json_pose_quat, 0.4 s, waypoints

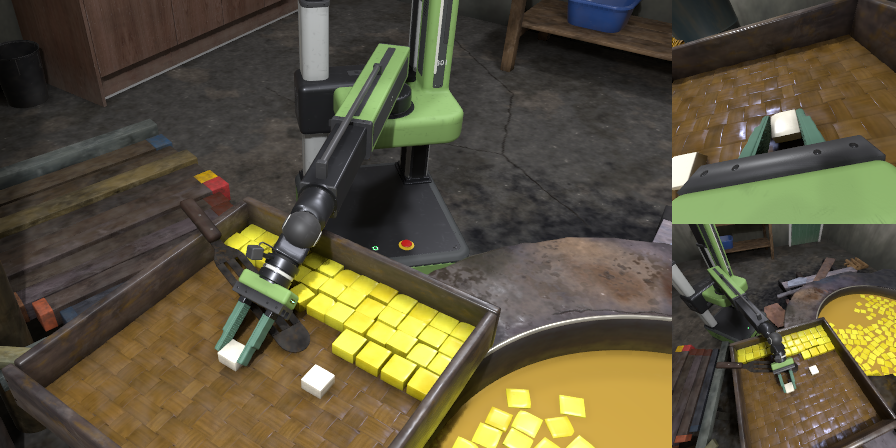R 877 -479 93, 58 -58 -57, -71 -71 0, 43. Camera 1695 -436 1000, -78 14 -61, 17 99 1
{"arm": {"position": [0.877, -0.479, 0.093], "rotation": [0.177, 0.818, -0.339, 0.429], "gripper": 0.043}}

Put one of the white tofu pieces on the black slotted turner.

{"arm": {"position": [0.871, -0.474, 0.118], "rotation": [0.207, 0.792, -0.331, 0.470], "gripper": 0.039}}
